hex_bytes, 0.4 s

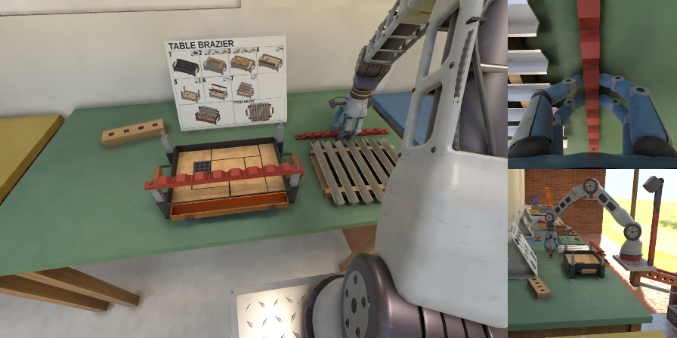R 334 488 601, -1 100 0, -9 0 100, 18, tips 18 -18 145, 18 16 145, -18 16 145, -18 -17 146. Base. Camera 503, 0 76 65, 100 0 0

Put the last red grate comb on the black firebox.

7FF80C7D1800800800FD38008487E08007A37C680079F7CD8008617C8800800800
